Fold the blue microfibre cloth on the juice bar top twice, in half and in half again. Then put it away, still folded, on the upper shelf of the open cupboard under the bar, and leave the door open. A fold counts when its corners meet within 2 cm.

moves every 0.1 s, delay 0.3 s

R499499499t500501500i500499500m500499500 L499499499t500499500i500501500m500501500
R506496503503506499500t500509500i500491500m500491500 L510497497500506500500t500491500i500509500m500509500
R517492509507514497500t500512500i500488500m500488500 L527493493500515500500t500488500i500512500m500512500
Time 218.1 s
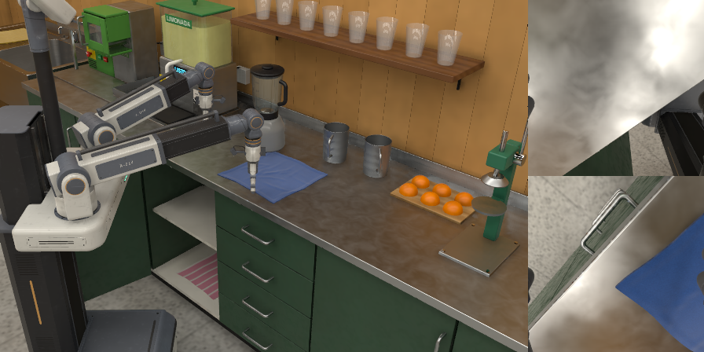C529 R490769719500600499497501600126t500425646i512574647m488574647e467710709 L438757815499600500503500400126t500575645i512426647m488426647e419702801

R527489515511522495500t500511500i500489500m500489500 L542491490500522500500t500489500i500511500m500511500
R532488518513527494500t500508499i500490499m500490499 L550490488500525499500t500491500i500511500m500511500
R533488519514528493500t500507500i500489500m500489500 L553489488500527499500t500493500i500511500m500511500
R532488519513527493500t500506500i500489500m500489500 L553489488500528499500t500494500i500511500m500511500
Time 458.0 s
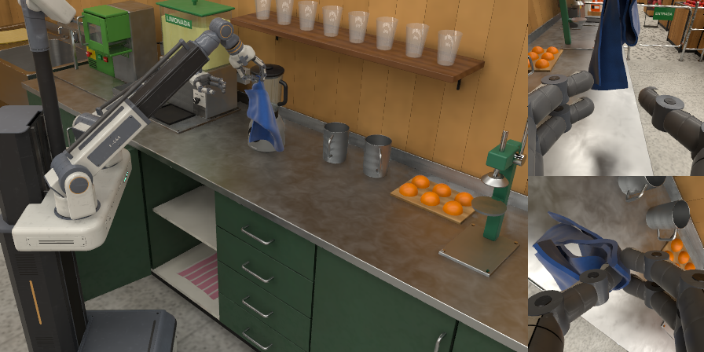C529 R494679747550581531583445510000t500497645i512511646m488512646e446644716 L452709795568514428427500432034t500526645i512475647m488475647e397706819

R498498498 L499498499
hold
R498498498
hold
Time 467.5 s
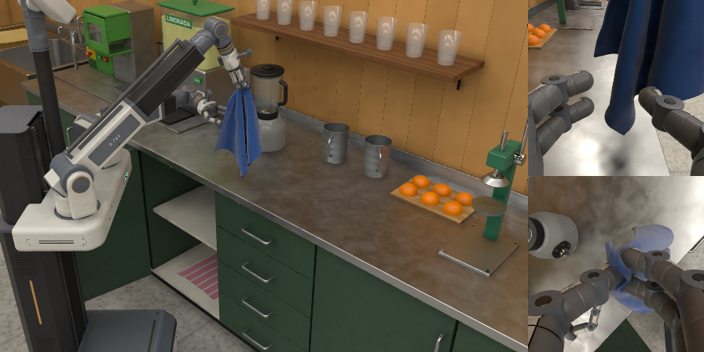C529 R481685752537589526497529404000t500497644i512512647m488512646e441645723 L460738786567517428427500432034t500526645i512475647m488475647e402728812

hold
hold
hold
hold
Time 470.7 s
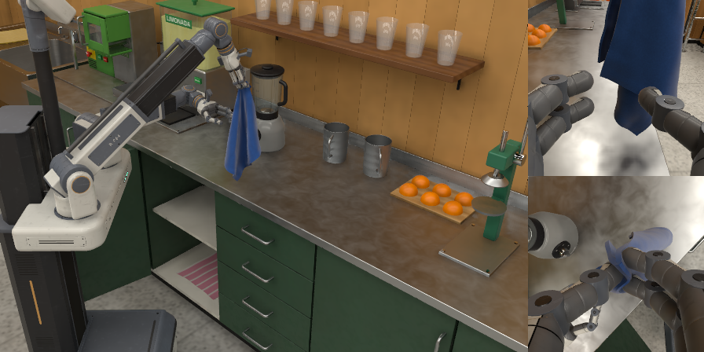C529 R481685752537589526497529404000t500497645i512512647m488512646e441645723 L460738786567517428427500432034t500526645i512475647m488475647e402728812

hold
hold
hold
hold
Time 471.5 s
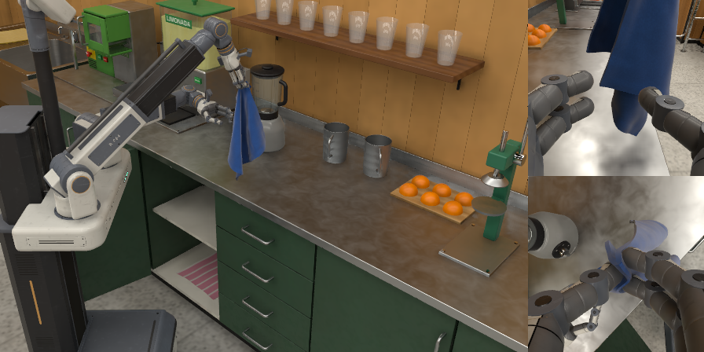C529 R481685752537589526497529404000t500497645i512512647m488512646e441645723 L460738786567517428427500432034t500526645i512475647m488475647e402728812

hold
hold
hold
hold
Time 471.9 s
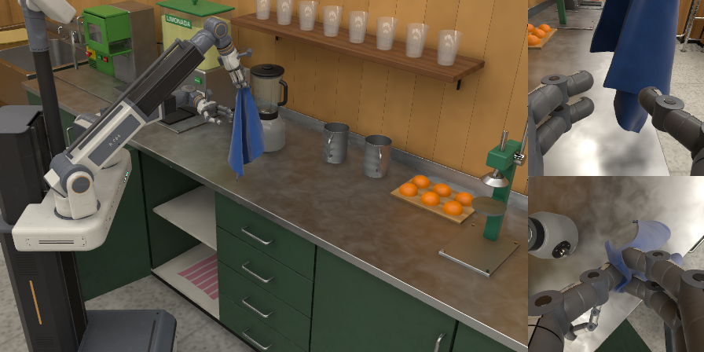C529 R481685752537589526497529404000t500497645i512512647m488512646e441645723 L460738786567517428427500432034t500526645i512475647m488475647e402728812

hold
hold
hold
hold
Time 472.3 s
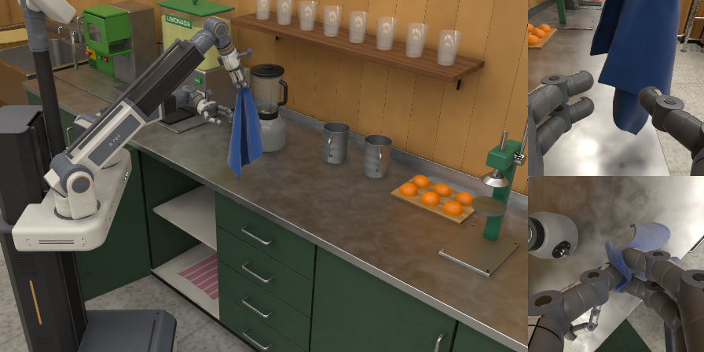C529 R481685752537589526497529404000t500497645i512512647m488512646e441645723 L460738786567517428427500432034t500526645i512475647m488475647e402728812

hold
hold
hold
hold
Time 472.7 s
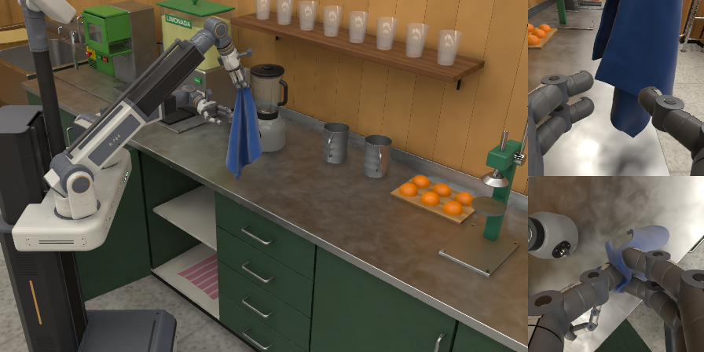C529 R481685752537589526497529404000t500497645i512512647m488512646e441645723 L460738786567517428427500432034t500526645i512475647m488475647e402728812

hold
hold
hold
hold
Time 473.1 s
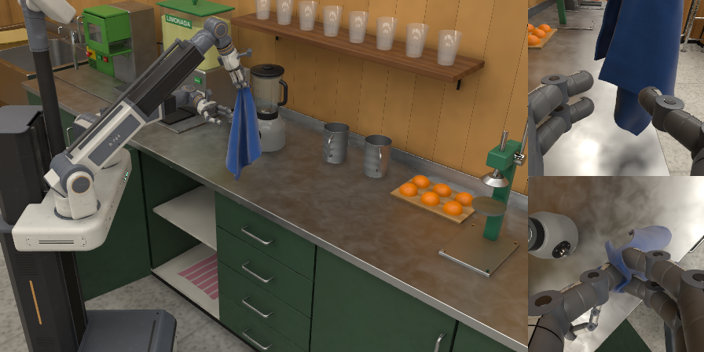C529 R481685752537589526497529404000t500497645i512512647m488512646e441645723 L460738786567517428427500432034t500526645i512475647m488475647e402728812

hold
hold
hold
hold
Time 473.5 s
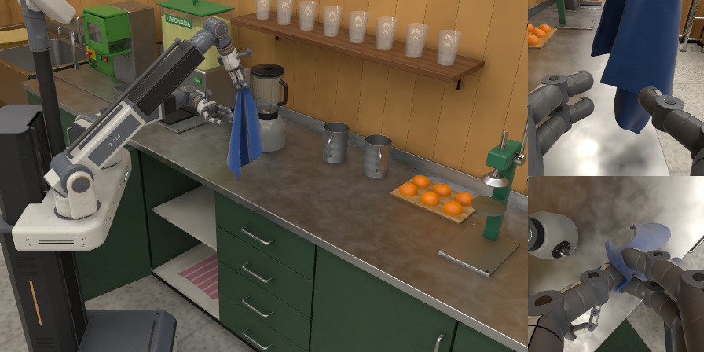C529 R481685752537589526497529404000t500497645i512512647m488512646e441645723 L460738786567517428427500432034t500526645i512475647m488475647e402728812

hold
hold
hold
hold
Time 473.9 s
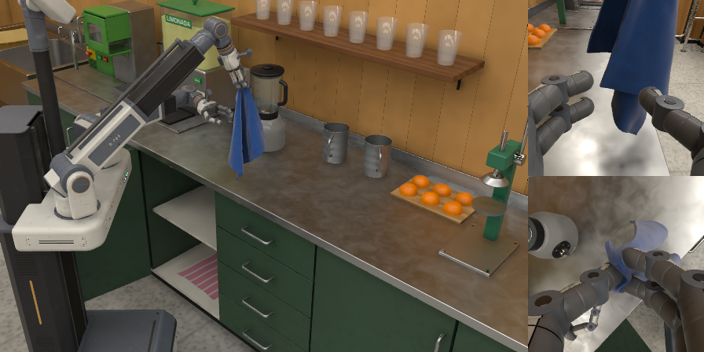C529 R481685752537589526497529404000t500497645i512512647m488512646e441645723 L460738786567517428427500432034t500526645i512475647m488475647e402728812

hold
hold
hold
hold
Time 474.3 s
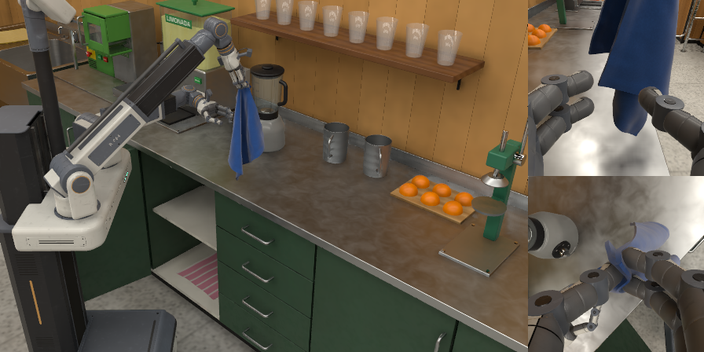C529 R481685752537589526497529404000t500497645i512512647m488512646e441645723 L460738786567517428427500432034t500526645i512475647m488475647e402728812

hold
hold
R499499498500499499500 L504500499501501500500t500499500i500502500m500502500
R499499498499497499500 L509500498501502500500t500498500
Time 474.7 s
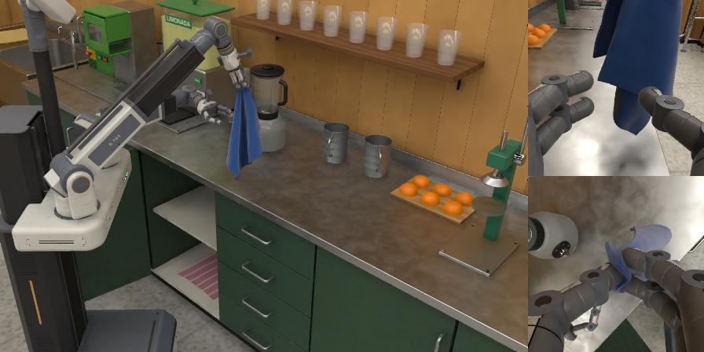C529 R481685752537589526497529404000t500497645i512512647m488512646e441645723 L460738786567517428427500432034t500526645i512475647m488475647e402728812

R499499498498495498500 L511501498501503500500t500492498i500506498m500506498
R499498499497493498500 L512501499500503500500t500497499i500502499m500502499
R498498499496491497500 L512501499500503501500t500493498i500506498m500506498
R498498498496490497500 L512501498501503501500t500503501i500498501m500498501
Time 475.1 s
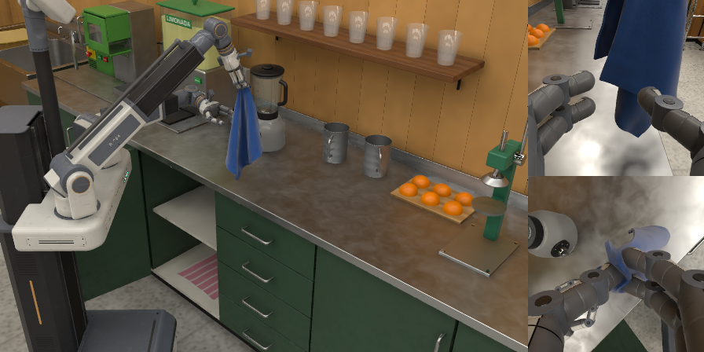C529 R481686752537589526502528404000t500497645i512512647m488511646e441645723 L463739786565518426425500434030t500524645i512477646m488477646e406728813

R498499498496489497500 L512501498501503500500i500498501
R498499498495488496500 L512501498501503500500
R498499498495488496500 L512501498501503500500
R498498498495488496500 L511501499501503500500
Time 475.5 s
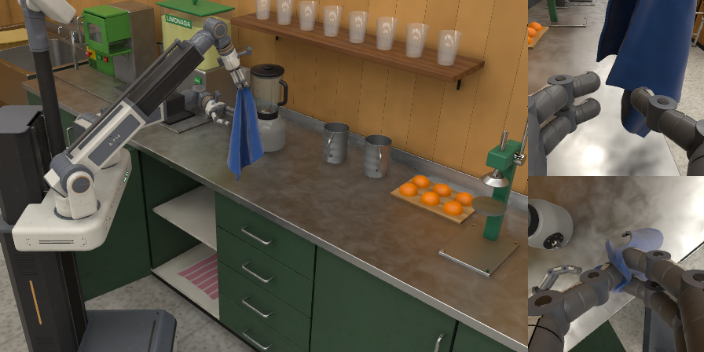C529 R481685752537589526515522404000t500497645i512512647m488511646e441645723 L467740786562519424422500437024t500521644i512479646m488480646e411728814

R499498498495488496500 L511501499
R498499498495489497500 L511501498500502501500
R498499498496490497500 L509500498501502501500
R498498498497492498500 L507500499501502500500
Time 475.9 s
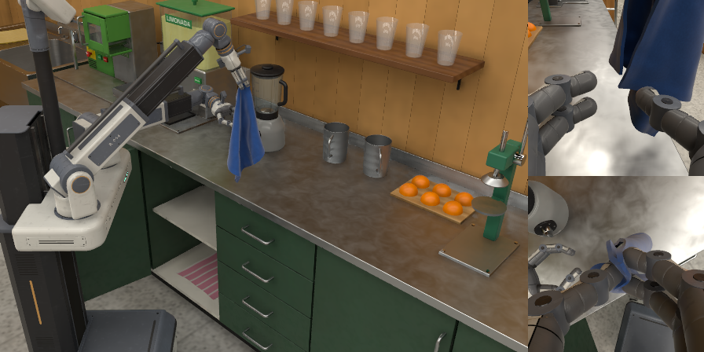C529 R480685751537589526533514406000t500497645i512512647m488511646e440645723 L473741786558520421419500441029t500524645i512477646m488477646e418728816

R499498498498494498500 L505500499500502500500
R499498499499496499500 L504500499
R499499499 L502499499
hold
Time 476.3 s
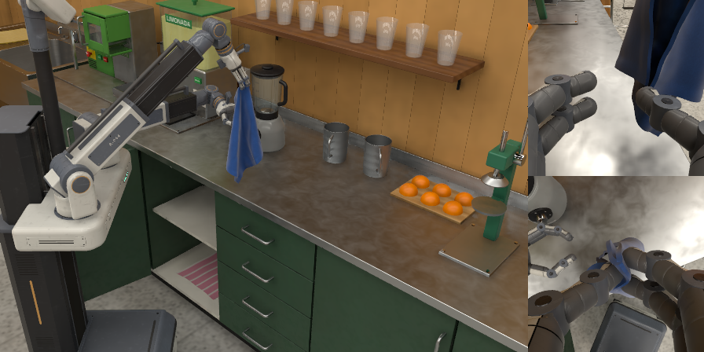C529 R480685751537589526546507412000t500497645i512512647m488511646e440645722 L477742785555521419418500443030t500524645i512477646m488477646e425729818

hold
hold
hold
hold
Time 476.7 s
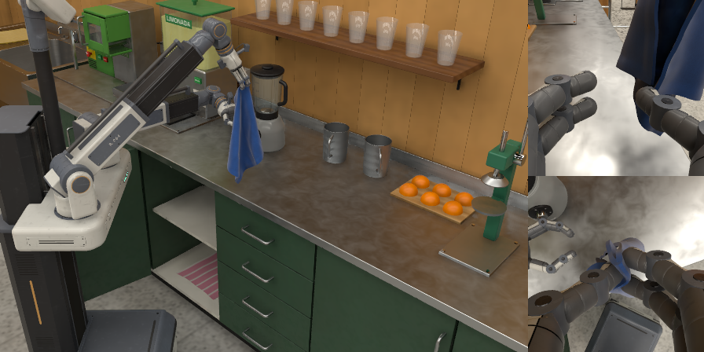C529 R480686751537589527547507412000t500497645i512512647m488511646e440645722 L478742785555521419417500444030t500524645i512477646m488477646e425729818

hold
hold
hold
hold
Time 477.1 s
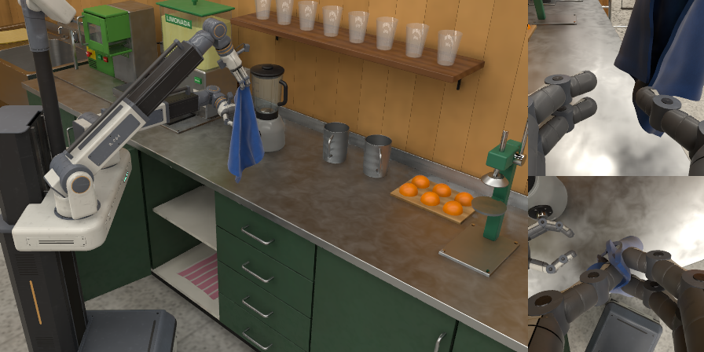C529 R480686751537589527547507412000t500497645i512512647m488511646e440645722 L478742785555521419417500444030t500524645i512477646m488477646e425729818

hold
hold
hold
hold
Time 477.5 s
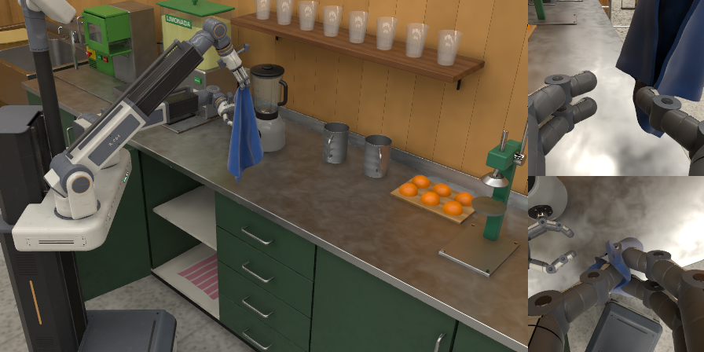C529 R480686751537589527547507412000t500497645i512512647m488511646e440645722 L478742785555521419417500444030t500524645i512477646m488477646e425729818

hold
hold
hold
hold
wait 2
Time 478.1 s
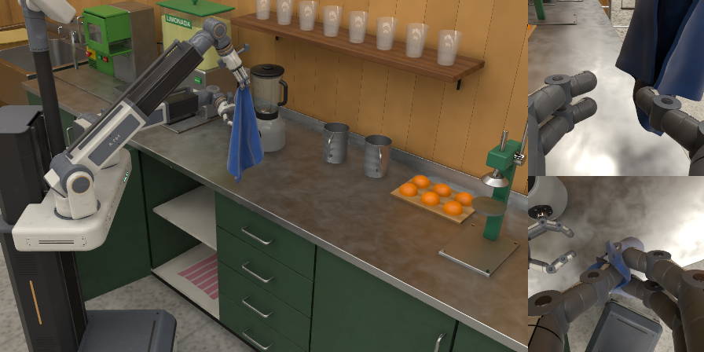C529 R480686751537589527547507412000t500497645i512512647m488511646e440645722 L478742785555521419417500444030t500524645i512477646m488477646e425729818

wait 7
L496500499501499500500t500498500i500501500m500501500
R498499499500499501500 L493502499501497500500t500493498i500505499m500505499
R497500499501498503500 L489504498500494500500t500498500i500502500m500502500
R496502499503497504500 L487505498500493500500t500492498i500506499m500507499
R496503500504495506500 L487505499500493500500t500502502i500499501m500499501
R495504500504494507500 L488505500500494500500t500502501
R495504500504494507500 L489505499500495500500
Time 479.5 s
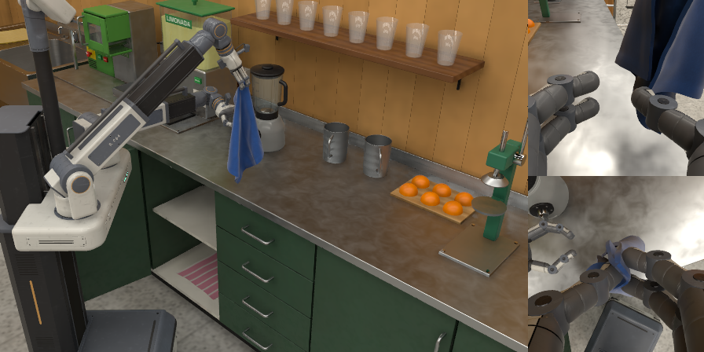C529 R479686751534590528549509413000t500497645i512512647m488511646e441645721 L475744785560521423421500439023t500520644i512480646m488480646e419730815

R495504500505494508500 L490504499501495500500
R495504500505494508500 L491503499501495499500m500499500
R495504500504495507500 L492502499500496499500
R496503500503495507500 L494501499500497500500
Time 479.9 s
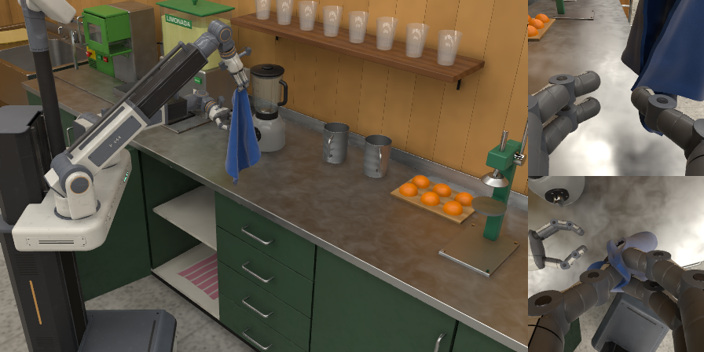C529 R478688752523591536554519418000t500497645i512512647m488510646e446647718 L470747785566521428426500432025t500521645i512479647m488480647e411732811

R497502500503496506500 L496501499
R497502499503497505500
R497502499502497503500 L498499499
R498501499502498502500
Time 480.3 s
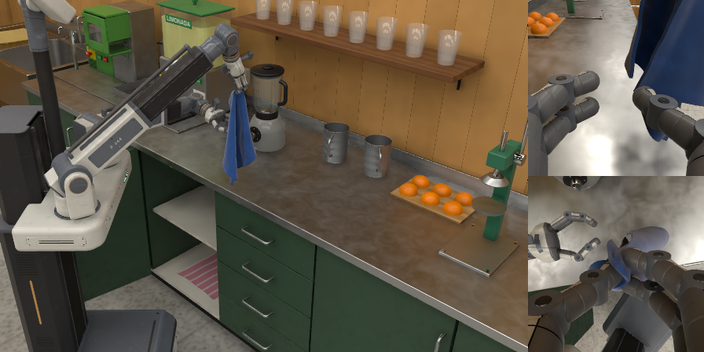C529 R476690752510590542558529424000t500497645i512512647m488510646e451649715 L468748785570521432430501428025t500522645i512479647m488479647e407733809

hold
R498499499
hold
hold
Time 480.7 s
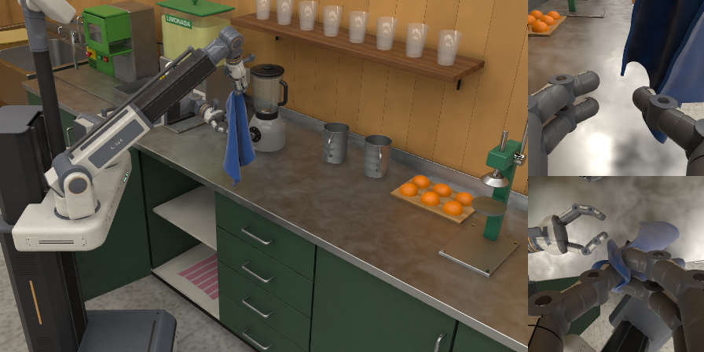C529 R475692752505589545558534426000t500497645i512512647m488510646e453650714 L467748785570521432430501428025t500522645i512479647m488479647e407734809

hold
hold
hold
hold
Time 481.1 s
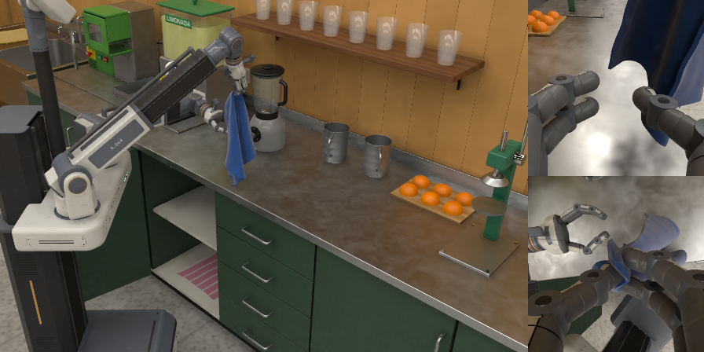C529 R475692753505589545558534426000t500497645i512512647m488510646e453650714 L467748785570521432430501428025t500522645i512479647m488479647e407734809

hold
hold
L499499499
hold
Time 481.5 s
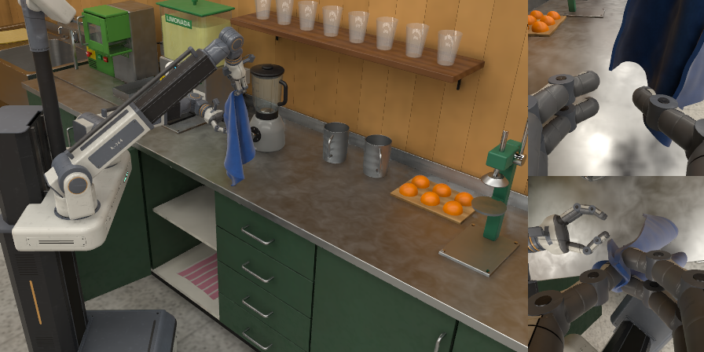C529 R475692753505589545558534426000t500497645i512512647m488510646e453650714 L467748785570521432430501428025t500522645i512479647m488479647e407734809

hold
hold
hold
hold
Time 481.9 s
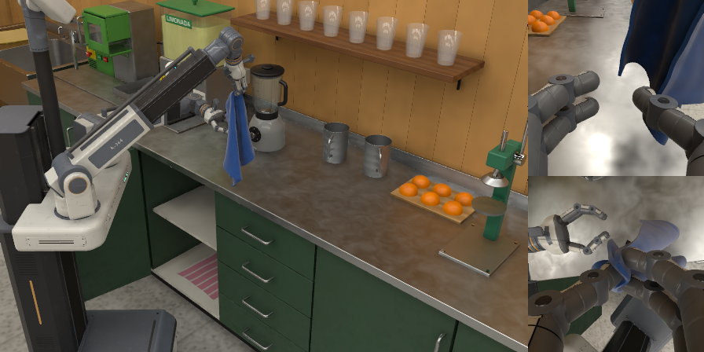C529 R475692753505589545558534426000t500497645i512512647m488510646e453650714 L467748785570521432430501428025t500522645i512479647m488479647e407734809

hold
hold
hold
hold
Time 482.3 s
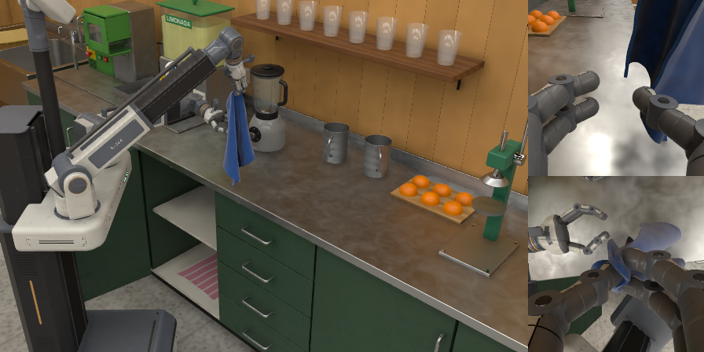C529 R475692753505589545558534426000t500497645i512512647m488510646e453650714 L467748785570521432430501428025t500522645i512479647m488479647e407734809

hold
hold
hold
hold
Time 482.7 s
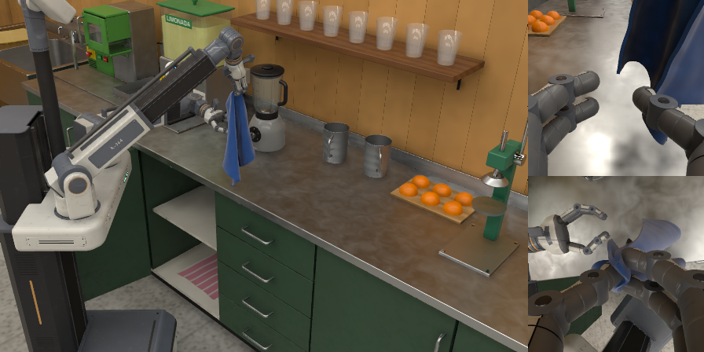C529 R475692753505589545558534426000t500497645i512512647m488510646e453650714 L467748785570521432430501428025t500522645i512479647m488479647e407734809

hold
hold
hold
hold
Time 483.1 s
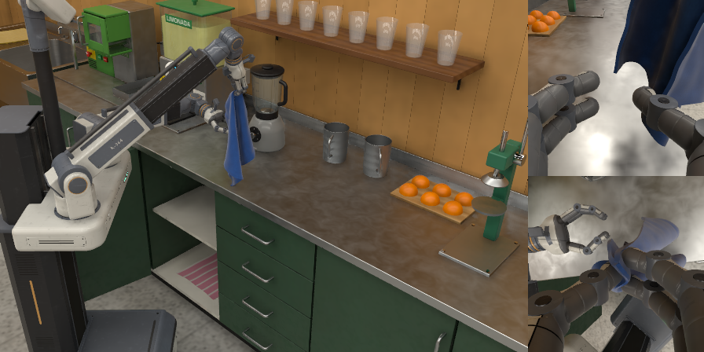C529 R475692753505589545558534426000t500497645i512512647m488510646e453650714 L467748785570521432430501428025t500522645i512479647m488479647e407734809

hold
hold
hold
hold
hold
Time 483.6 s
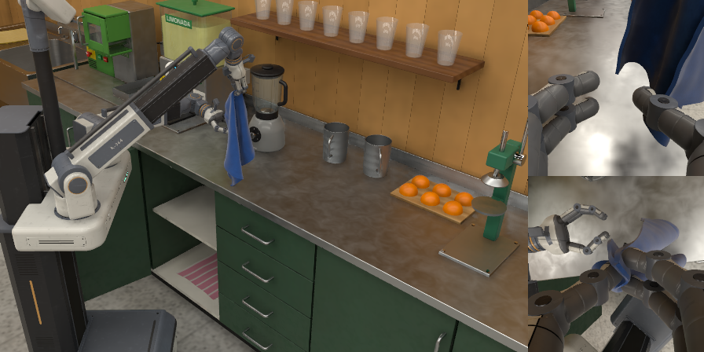C529 R475692753505589545558534426000t500497645i512512647m488510646e453650714 L467748785570521432430501428025t500522645i512479647m488479647e407734809

hold
hold
L504500496499504500500
L509501492499508500500
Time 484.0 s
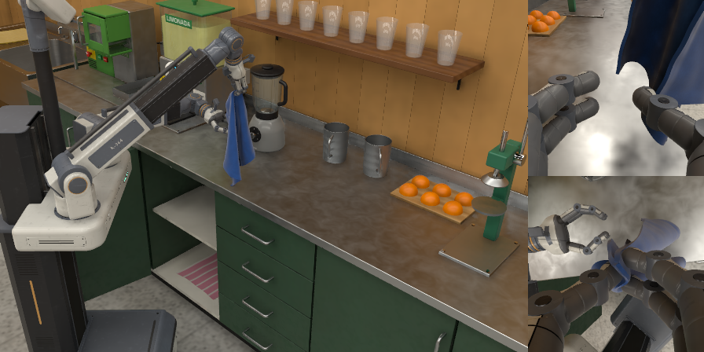C529 R475692753505589545558534426000t500497645i512512647m488510646e453650714 L467748785570521432430501428025t500522645i512479647m488479647e407734809

L514503489499513499500
L516504486499516499500
L517503486498516499500
L515502487498514499500
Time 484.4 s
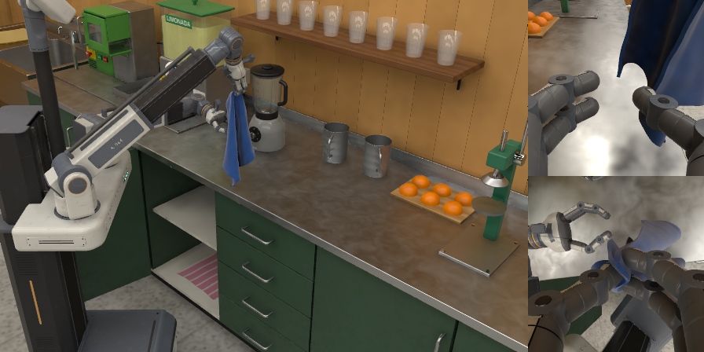C529 R475692753505589545558534426000t500497645i512512647m488510646e453650714 L470749783565520426425500434025t500522645i512479647m488479647e414735811

L512501487499510499500
L509501487500507500500
L508500487500503500500
L509499486
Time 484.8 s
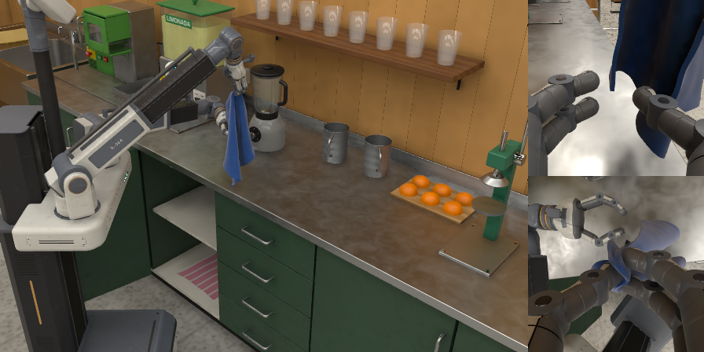C529 R475692753505589545558534426000t500497645i512512647m488510646e453650714 L476751777547517414412500452025t500522645i512479647m488479647e429738814

L508498484
L508498484
L507499485
L507499487
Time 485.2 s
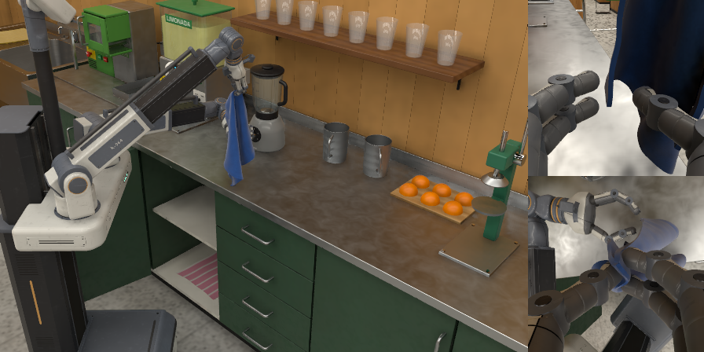C529 R475692753505589545558534426000t500497645i512512647m488510646e453650714 L480751772544517412410500456025t500522645i512479647m488479647e434738810

L504498491
hold
hold
hold
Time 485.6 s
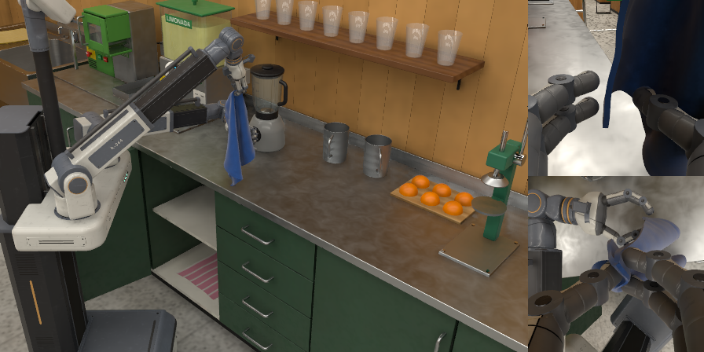C529 R475692753505589545558534426000t500497645i512512647m488510646e453650714 L484751766543517412410500456025t500522645i512479647m488479647e437738806

hold
hold
L499499499
hold
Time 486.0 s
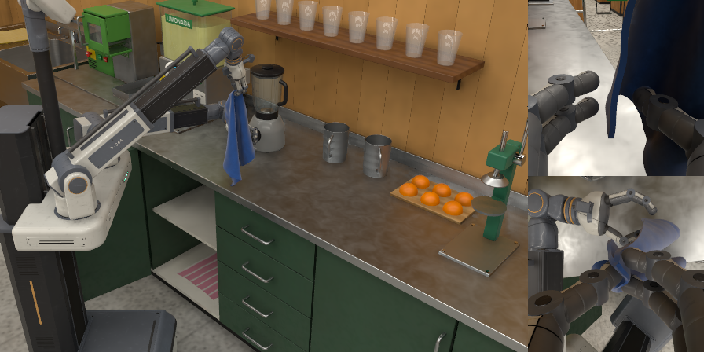C529 R475692753505589545558534426000t500497645i512512647m488510646e453650714 L484751766544517412410500456025t500522645i512479647m488479647e437738806

hold
hold
hold
hold
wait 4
